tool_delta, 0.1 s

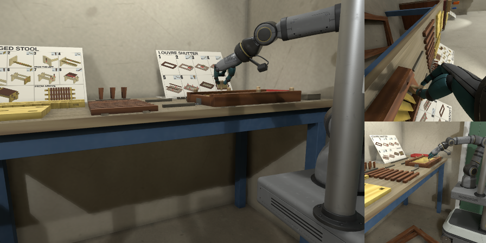R 139 6 858, -3 70 72, -100 -2 -3, 5, tips 13 26 105, 13 51 106, 5 37 56. Base. Camera 893, 0 17 99, 100 2 0

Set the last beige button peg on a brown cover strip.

R500500500499500499495t501506499i501494498m500500500 B500500500
